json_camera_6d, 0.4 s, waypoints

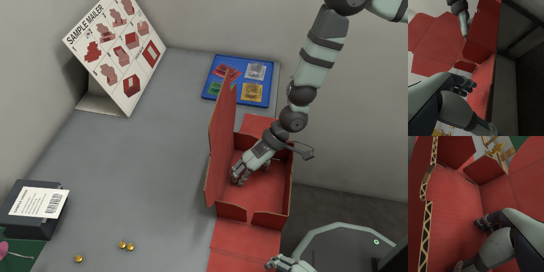R 131 109 898, -7 61 79, -85 37 -36, 78, tips 13 -7 104, 17 83 106, 3 85 105, -11 86 102. L 176 313 690, -38 54 75, 45 82 -36, 81, tips 13 10 103, 18 -87 105, 3 -88 105, -11 -89 102. Base. Camera 1504, 2 -68 -73
{"right": {"position": [0.131, 0.109, 0.898], "rotation": [0.514, 0.698, -0.498, -0.855, 0.370, -0.365], "gripper": 0.078, "thumb": [0.013, -0.007, 0.104], "index": [0.017, 0.083, 0.106], "middle": [0.003, 0.085, 0.105], "ring": [-0.011, 0.086, 0.102]}, "left": {"position": [0.176, 0.313, 0.690], "rotation": [0.810, -0.198, 0.552, 0.447, 0.818, -0.362], "gripper": 0.081, "thumb": [0.013, 0.010, 0.103], "index": [0.018, -0.087, 0.105], "middle": [0.003, -0.088, 0.105], "ring": [-0.011, -0.089, 0.102]}, "base": [0.000, 0.000, 0.000]}

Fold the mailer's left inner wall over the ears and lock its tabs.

{"right": {"position": [0.130, 0.117, 0.905], "rotation": [0.517, 0.697, -0.497, -0.854, 0.375, -0.362], "gripper": 0.079, "thumb": [0.013, -0.007, 0.104], "index": [0.017, 0.087, 0.104], "middle": [0.003, 0.085, 0.105], "ring": [-0.011, 0.086, 0.102]}, "left": {"position": [0.185, 0.337, 0.678], "rotation": [0.826, 0.047, 0.562, 0.249, 0.864, -0.438], "gripper": 0.080, "thumb": [0.012, 0.011, 0.104], "index": [0.018, -0.089, 0.105], "middle": [0.003, -0.089, 0.105], "ring": [-0.011, -0.090, 0.102]}, "base": [0.000, 0.000, 0.000]}
